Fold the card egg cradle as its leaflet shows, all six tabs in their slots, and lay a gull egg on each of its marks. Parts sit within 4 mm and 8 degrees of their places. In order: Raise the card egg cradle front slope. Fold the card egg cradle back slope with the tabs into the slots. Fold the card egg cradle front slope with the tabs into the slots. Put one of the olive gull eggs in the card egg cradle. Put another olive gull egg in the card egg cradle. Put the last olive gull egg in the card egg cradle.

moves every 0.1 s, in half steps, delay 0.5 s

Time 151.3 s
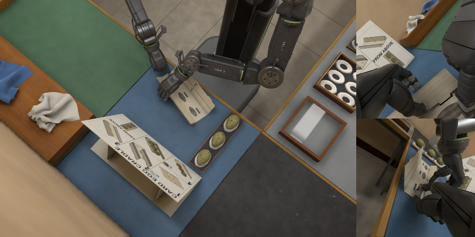C572 R486858423502600498549497413000t528566579i524592602m505534554r492532549l482531546e448776502 L489853394486598490581517556028t513488604i518447604m503447603r489448600l477433592e588806394

Li500506497m500508496r501510493
Li500506496r500509492
Li499505496m500504496r502506493
Ri499491503 Li499503496m500501497r501503495
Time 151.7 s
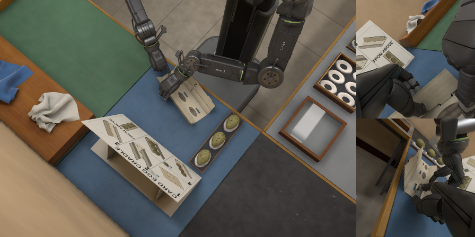C572 R486858423502600498549497413000t528566579i524592602m505534554r492532549l482531546e448776502 L489853394486598490581517556016t513490604i517461600m504461598r490461596l477432592e588806394

hold
Lt500496500i500498501m500498501r499497503
Lt500499500i500500501m500500501r500500501
Ri499491503 Lt500501500
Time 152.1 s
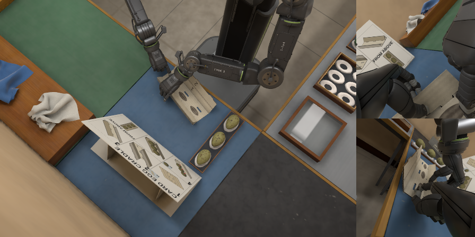C572 R486858423502600498549497413000t528566579i525592602m505534554r492532549l482531546e448776502 L489853394486599490581517556015t513493604i517465598m504466597r491466593l477432592e588806394

Lt500502500i500500499m500500499r500500499l500499500
Ri498492502 Lt500503500i500499500m500499500r500499499l500498500
Lt500503499i500498500m500498500r500498500l500497500
Lt501505500i501489504m500490504r498492503l500493499
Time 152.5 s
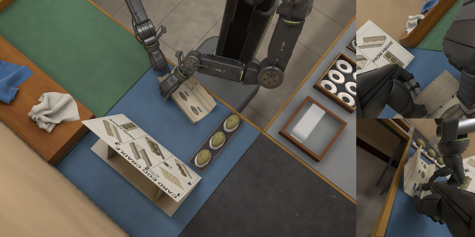C572 R486858423502600498549497413000t528566579i525592602m505534554r492532549l482531546e448776502 L489853394486599490581517556016t512493604i517464598m504464596r491465593l476432592e588806394

Lt501507500i502475507m499478507r496472508l501493499
Lt500509500i501473506m499468507r498468508l501490497
Ri499491503 Lt500505500i500474503m499475505r499477505l501494498
Lt499500500i499484501m500483502r500488503l501497499
Lt500496500i499491500m500492500r501491501l501501501
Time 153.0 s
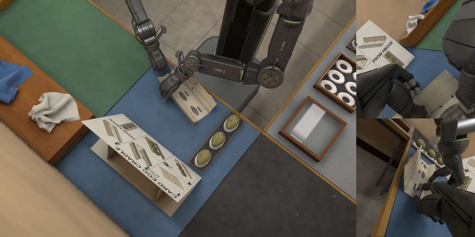C572 R486858424502600498549497413000t528566579i524592602m505534554r492532549l482531546e448776502 L489853394486598490581517556021t512496604i517463598m504463597r491464592l476429592e588806394

Lt500495500i499496500m500495500r501493500
Ri498492503 Lt500495500l500502501
Lt500496500r501498500l500501501
L502498500l500502501
